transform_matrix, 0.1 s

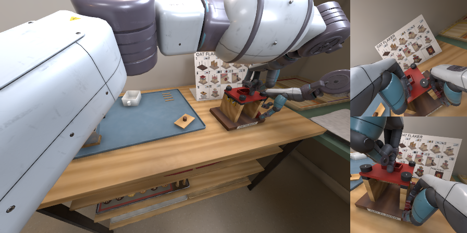R 686 -474 52, -3 42 -91, 99 14 3, 18, tips 22 31 153, 24 84 155, 9 55 86. L 690 -395 164, 1 -1 -100, -99 -12 -1, 0, tips 29 -54 100, 25 -62 154, 8 -54 93. Camera 263 -9 400, 78 -8 -62, -11 -99 0
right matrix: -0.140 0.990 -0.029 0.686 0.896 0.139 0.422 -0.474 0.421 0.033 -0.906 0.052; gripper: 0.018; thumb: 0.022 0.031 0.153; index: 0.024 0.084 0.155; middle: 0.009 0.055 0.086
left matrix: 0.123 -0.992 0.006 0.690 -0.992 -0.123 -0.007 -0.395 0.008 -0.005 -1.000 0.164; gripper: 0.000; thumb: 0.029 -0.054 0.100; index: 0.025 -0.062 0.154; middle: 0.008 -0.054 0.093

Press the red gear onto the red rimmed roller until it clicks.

right matrix: -0.141 0.990 -0.029 0.687 0.896 0.140 0.422 -0.475 0.421 0.033 -0.906 0.051; gripper: 0.003; thumb: 0.022 0.036 0.152; index: 0.024 0.081 0.154; middle: 0.008 0.055 0.086
left matrix: 0.123 -0.992 0.005 0.691 -0.992 -0.123 -0.007 -0.395 0.007 -0.005 -1.000 0.163; thumb: 0.030 -0.055 0.100; index: 0.025 -0.059 0.154; middle: 0.009 -0.054 0.093
